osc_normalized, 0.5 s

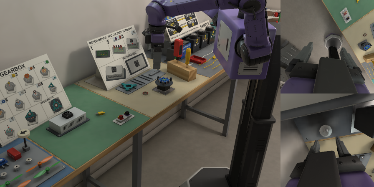R 408 -685 69, 0 0 -100, -75 66 -1, 56. L 481 251 373, 0 0 -100, 0 -100 0, 94. Base. Camera 607 1484 895, -5 -88 -48, -100 4 2

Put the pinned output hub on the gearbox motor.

[-0.034, -0.046, -0.154, 0.005, 0.003, 0.000, -0.19, 0.000, 0.000, 0.000, 0.000, 0.000, 0.000, -1.00, 0.000, 0.000, 0.000]
